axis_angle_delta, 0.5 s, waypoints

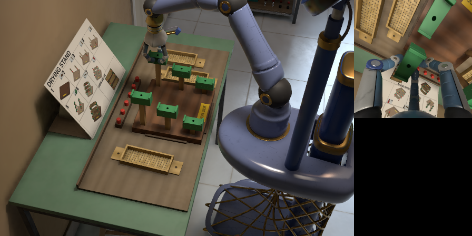R 556 -140 199, 0 -6 -100, -13 99 -6, 30, tips 0 -31 147, 13 13 143, -14 13 143. Base. Camera -33 1188 1420, 24 -63 -74, -93 -36 0

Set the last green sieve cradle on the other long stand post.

position: 0.0 0.0 -0.7; gripper: 3.5; thumb: 0.0 -0.2 0.0; index: 0.2 0.2 0.0; middle: -0.2 0.2 0.0
base: 0.0 0.0 0.0
